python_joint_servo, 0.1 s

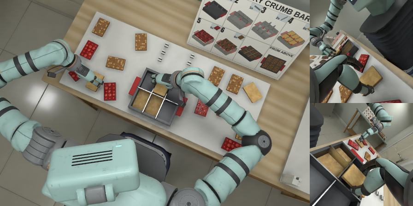R joints 76 45 -62 107 111 -70 2, 429 2 83, 0 0 -100, 0 100 0, 45, tips 13 11 104, 18 68 105, 3 69 105. L joints 19 86 -18 124 136 -77 -39, 335 275 52, 0 0 -100, 5 100 0, 57, tips 12 -4 104, 18 -74 105, 3 -74 105. Torso joints 242. Base. Camera 181 -77 1112, 16 7 -98, 41 -91 0
right.servo_j([1.330, 0.783, -1.083, 1.863, 1.929, -1.222, 0.041])
right.gripper.move(0.045)
right.move_thumb(0.013, 0.011, 0.104)
right.move_index(0.018, 0.068, 0.105)
right.move_middle(0.003, 0.069, 0.105)
left.servo_j([0.333, 1.498, -0.321, 2.162, 2.373, -1.340, -0.680])
left.gripper.move(0.057)
left.move_thumb(0.012, -0.004, 0.104)
left.move_index(0.018, -0.074, 0.105)
left.move_middle(0.003, -0.074, 0.105)
torso.move(0.242)
base.move(0.000, 0.000, 0.000)

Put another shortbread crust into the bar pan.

right.servo_j([1.324, 0.779, -1.086, 1.859, 1.921, -1.219, 0.037])
right.gripper.move(0.030)
right.move_thumb(0.014, 0.024, 0.102)
right.move_index(0.018, 0.058, 0.104)
right.move_middle(0.003, 0.063, 0.104)
left.servo_j([0.331, 1.477, -0.337, 2.154, 2.347, -1.336, -0.685])
left.move_index(0.018, -0.073, 0.105)
